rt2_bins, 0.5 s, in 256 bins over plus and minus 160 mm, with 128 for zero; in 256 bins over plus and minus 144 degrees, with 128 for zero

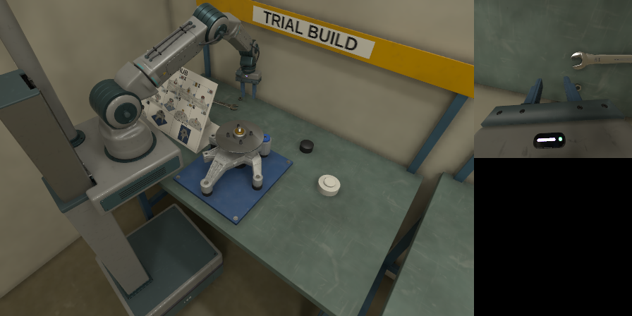R 683 85 74, -4 -11 -99, -42 90 -8, 43. Base. Camera -145 -734 882, 46 50 -73, 74 -67 1

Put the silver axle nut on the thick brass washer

0 138 174 113 133 126 122 156 128 128 128
